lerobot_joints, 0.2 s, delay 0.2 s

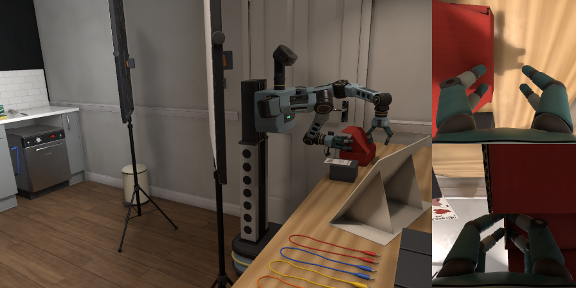R joints 101 -10 -135 117 24 -116 57, 452 -15 929, 99 -11 -6, 11 99 1, 0, tips 19 -4 130, 19 8 131, -19 8 130, -19 -4 130. L joints 103 11 -110 59 -70 82 41, 578 74 936, 0 0 -100, 100 -5 0, 57, tips 18 37 131, 19 -37 131, -19 -37 131, -19 37 131. Torso joints 649. Base. Camera 710 -1806 1392, -50 83 -25, 86 51 -4
{"right_j1.pos": 101.2, "right_j2.pos": -10.1, "right_j3.pos": -135.3, "right_j4.pos": 116.9, "right_j5.pos": 24.4, "right_j6.pos": -115.7, "right_j7.pos": 57.5, "right_grip.pos": 0, "right_thumb_x.pos": 18.7, "right_thumb_y.pos": -4.3, "right_thumb_z.pos": 130.3, "right_index_x.pos": 18.6, "right_index_y.pos": 7.8, "right_index_z.pos": 130.5, "right_middle_x.pos": -18.6, "right_middle_y.pos": 7.9, "right_middle_z.pos": 130.3, "right_ring_x.pos": -18.6, "right_ring_y.pos": -4.3, "right_ring_z.pos": 130.2, "left_j1.pos": 103.1, "left_j2.pos": 11.4, "left_j3.pos": -110.2, "left_j4.pos": 59.0, "left_j5.pos": -70.1, "left_j6.pos": 81.8, "left_j7.pos": 41.1, "left_grip.pos": 51, "left_thumb_x.pos": 18.3, "left_thumb_y.pos": 36.7, "left_thumb_z.pos": 131.3, "left_index_x.pos": 18.6, "left_index_y.pos": -36.7, "left_index_z.pos": 130.9, "left_middle_x.pos": -18.6, "left_middle_y.pos": -36.8, "left_middle_z.pos": 131.3, "left_ring_x.pos": -18.6, "left_ring_y.pos": 37.0, "left_ring_z.pos": 131.4, "t1.pos": 649.3, "forward.pos": 0.0, "left.pos": 0.0, "turn_left.pos": 0.0}

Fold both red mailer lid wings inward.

{"right_j1.pos": 101.1, "right_j2.pos": -9.9, "right_j3.pos": -135.3, "right_j4.pos": 116.8, "right_j5.pos": 24.4, "right_j6.pos": -115.3, "right_j7.pos": 57.5, "right_grip.pos": 0, "right_thumb_x.pos": 18.8, "right_thumb_y.pos": 19.8, "right_thumb_z.pos": 114.2, "right_index_x.pos": 18.6, "right_index_y.pos": -28.3, "right_index_z.pos": 102.2, "right_middle_x.pos": -18.6, "right_middle_y.pos": -27.9, "right_middle_z.pos": 102.2, "right_ring_x.pos": -18.6, "right_ring_y.pos": 30.5, "right_ring_z.pos": 102.3, "left_j1.pos": 104.6, "left_j2.pos": 11.1, "left_j3.pos": -108.7, "left_j4.pos": 56.9, "left_j5.pos": -67.7, "left_j6.pos": 87.5, "left_j7.pos": 37.1, "left_grip.pos": 72, "left_thumb_x.pos": 18.3, "left_thumb_y.pos": 48.7, "left_thumb_z.pos": 131.3, "left_index_x.pos": 18.6, "left_index_y.pos": -48.7, "left_index_z.pos": 130.9, "left_middle_x.pos": -18.6, "left_middle_y.pos": -48.8, "left_middle_z.pos": 131.3, "left_ring_x.pos": -18.6, "left_ring_y.pos": 49.0, "left_ring_z.pos": 131.4, "t1.pos": 649.1, "forward.pos": 0.2, "left.pos": 0.0, "turn_left.pos": 0.0}
